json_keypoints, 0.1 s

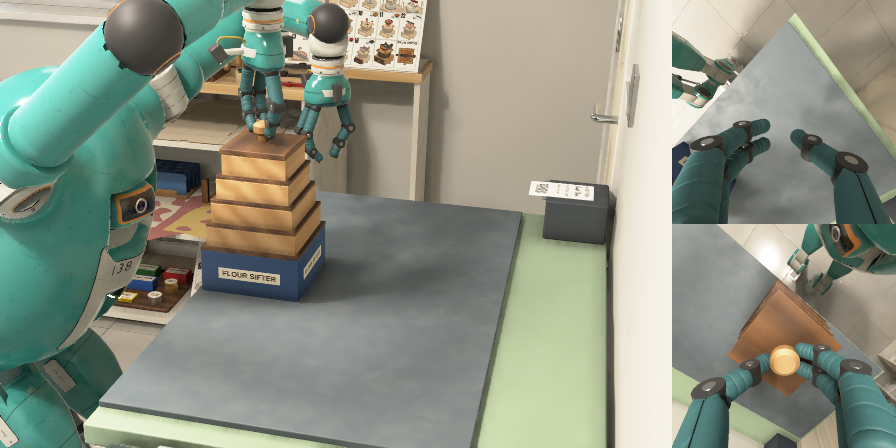R 374 6 266, -1 1 -100, -66 75 1, 24, tips 0 -21 145, 12 19 146, -12 19 146. L 394 307 132, 0 0 -100, 72 70 -1, 21, tips 0 16 146, 12 -23 146, -12 -22 146. Base. Camera 832 -1354 688, -23 90 -38, 97 25 1
{"right": {"points": [375.2, 5.2, 385.6, 388.8, -9.8, 265.3, 359.9, 22.7, 265.9], "thumb": [0.0, -21.5, 145.1], "index": [11.5, 19.5, 146.2], "middle": [-11.5, 18.8, 146.0]}, "left": {"points": [394.4, 307.7, 252.5, 409.0, 321.5, 132.4, 379.3, 292.8, 132.6], "thumb": [0.0, 15.8, 145.8], "index": [11.5, -22.9, 145.7], "middle": [-11.5, -22.4, 146.3]}, "base": [0.0, 0.0, 0.000]}

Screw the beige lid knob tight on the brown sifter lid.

{"right": {"points": [373.8, 4.4, 384.6, 377.2, -7.9, 264.4, 370.0, 19.8, 264.8], "thumb": [0.0, -9.9, 141.5], "index": [11.5, 10.6, 143.5], "middle": [-11.5, 11.6, 143.6]}, "left": {"points": [394.0, 307.9, 252.7, 408.4, 321.5, 132.6, 379.1, 293.1, 132.8], "thumb": [0.0, 15.1, 145.2], "index": [11.5, -22.6, 145.6], "middle": [-11.5, -22.0, 146.2]}}
